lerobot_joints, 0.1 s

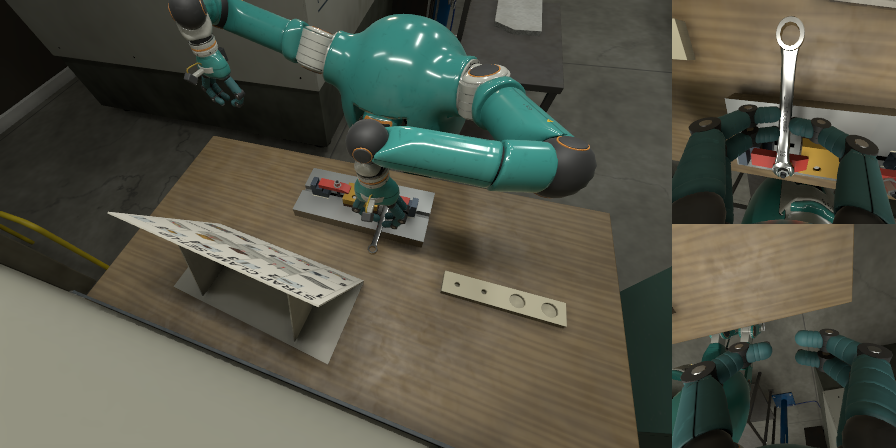R joints 151 114 -92 124 119 -109 134, 337 -369 163, 0 0 -100, 0 -100 0, 22, tips 0 -21 129, 12 19 130, -12 19 131. L joints 122 64 -72 112 -74 102 -3, 445 154 77, -3 14 -99, 18 -97 -15, 7, tips 0 13 130, 12 -11 131, -12 -11 131. Torso joints 377. Base. Camera 793 299 660, -42 -34 -84, -51 86 -9
{"right_j1.pos": 150.9, "right_j2.pos": 114.4, "right_j3.pos": -92.1, "right_j4.pos": 124.2, "right_j5.pos": 118.8, "right_j6.pos": -108.8, "right_j7.pos": 134.0, "right_grip.pos": 18, "right_thumb_x.pos": 0.0, "right_thumb_y.pos": -20.6, "right_thumb_z.pos": 129.3, "right_index_x.pos": 11.5, "right_index_y.pos": 18.8, "right_index_z.pos": 130.3, "right_middle_x.pos": -11.5, "right_middle_y.pos": 18.9, "right_middle_z.pos": 131.1, "left_j1.pos": 121.9, "left_j2.pos": 64.2, "left_j3.pos": -72.3, "left_j4.pos": 111.9, "left_j5.pos": -73.9, "left_j6.pos": 102.2, "left_j7.pos": -3.1, "left_grip.pos": 6, "left_thumb_x.pos": 0.0, "left_thumb_y.pos": 13.4, "left_thumb_z.pos": 129.6, "left_index_x.pos": 11.5, "left_index_y.pos": -11.0, "left_index_z.pos": 130.7, "left_middle_x.pos": -11.5, "left_middle_y.pos": -11.1, "left_middle_z.pos": 130.8, "t1.pos": 376.5, "forward.pos": 0.0, "left.pos": 0.0, "turn_left.pos": 0.0}

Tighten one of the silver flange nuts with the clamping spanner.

{"right_j1.pos": 150.9, "right_j2.pos": 114.5, "right_j3.pos": -92.1, "right_j4.pos": 124.2, "right_j5.pos": 118.8, "right_j6.pos": -108.8, "right_j7.pos": 134.0, "right_grip.pos": 18, "right_thumb_x.pos": 0.0, "right_thumb_y.pos": -21.2, "right_thumb_z.pos": 129.3, "right_index_x.pos": 11.5, "right_index_y.pos": 19.5, "right_index_z.pos": 130.4, "right_middle_x.pos": -11.5, "right_middle_y.pos": 18.7, "right_middle_z.pos": 131.1, "left_j1.pos": 121.9, "left_j2.pos": 62.9, "left_j3.pos": -71.8, "left_j4.pos": 111.9, "left_j5.pos": -74.6, "left_j6.pos": 102.4, "left_j7.pos": -7.4, "left_grip.pos": 0, "left_thumb_x.pos": 0.0, "left_thumb_y.pos": 9.4, "left_thumb_z.pos": 127.5, "left_index_x.pos": 11.5, "left_index_y.pos": -7.9, "left_index_z.pos": 129.4, "left_middle_x.pos": -11.5, "left_middle_y.pos": -5.2, "left_middle_z.pos": 127.0, "t1.pos": 376.5, "forward.pos": 0.0, "left.pos": 0.1, "turn_left.pos": 0.0}
